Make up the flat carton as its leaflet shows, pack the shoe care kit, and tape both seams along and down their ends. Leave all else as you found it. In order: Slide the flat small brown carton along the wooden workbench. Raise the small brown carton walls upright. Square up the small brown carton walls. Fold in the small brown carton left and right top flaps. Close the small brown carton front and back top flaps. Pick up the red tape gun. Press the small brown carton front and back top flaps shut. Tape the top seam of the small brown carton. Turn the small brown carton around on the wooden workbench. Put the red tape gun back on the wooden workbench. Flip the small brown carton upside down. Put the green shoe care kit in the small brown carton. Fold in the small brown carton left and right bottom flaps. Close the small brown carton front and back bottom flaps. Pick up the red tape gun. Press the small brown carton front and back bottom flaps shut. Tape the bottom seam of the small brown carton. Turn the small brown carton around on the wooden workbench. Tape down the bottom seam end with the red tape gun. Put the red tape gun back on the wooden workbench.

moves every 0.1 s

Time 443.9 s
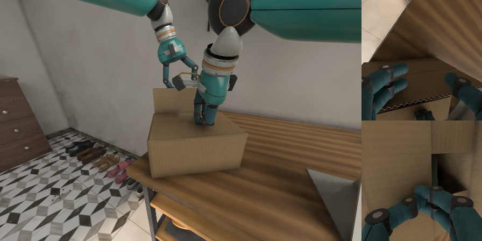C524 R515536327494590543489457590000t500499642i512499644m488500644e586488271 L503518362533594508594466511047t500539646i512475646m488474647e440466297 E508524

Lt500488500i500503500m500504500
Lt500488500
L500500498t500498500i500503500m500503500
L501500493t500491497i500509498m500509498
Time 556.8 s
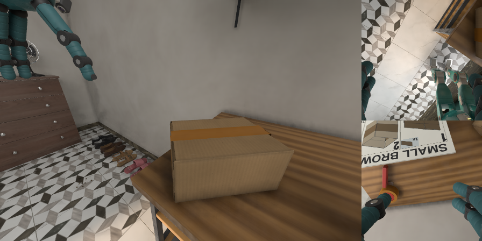C524 R601479270520596521427501569084t500449646i512550647m488550646e632444200 L443503308499600500599501485126t500575646i512427647m488427647e380448268 E508524

R462493499498488502500
R461495499497488503500e495497526
R464494499498489502500
R478496499498493501500
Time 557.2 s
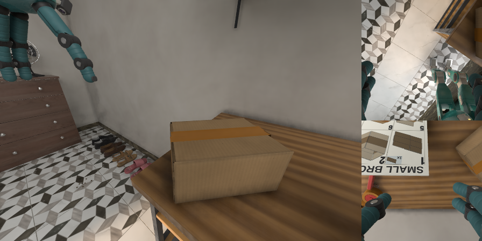C524 R584477270514597521416501555084t500449646i512550647m488550646e630443211 L443504308499600500599501485126t500575646i512427647m488427647e381449268 E508524

R493499499499497501500
hold
hold
R500500500
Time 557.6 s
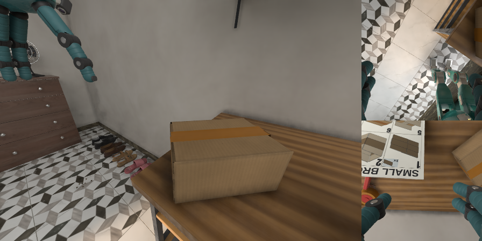C524 R582477270513597520415500553084t500449646i512550647m488550646e630443213 L443504308499600500599501485126t500575646i512427647m488427647e380449268 E508524

hold
hold
hold
hold
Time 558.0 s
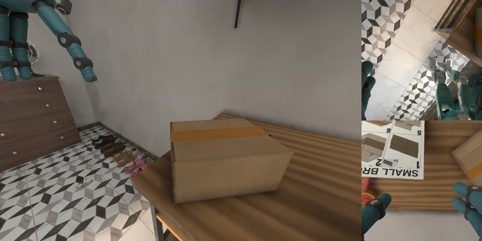C524 R582477270513597520415500553084t500449646i512550647m488550646e630443212 L443504308499600500599501485126t500575646i512427647m488427647e380449268 E508524

hold
hold
hold
hold
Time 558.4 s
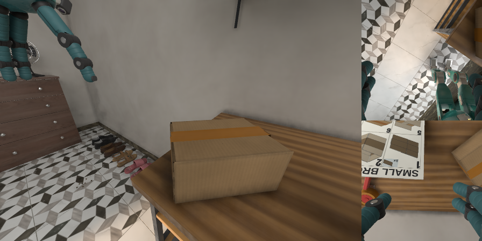C524 R582477270513597520415500553084t500449646i512550647m488550646e630443212 L443504308499600500599501485126t500575646i512427647m488427647e380449268 E508524

done
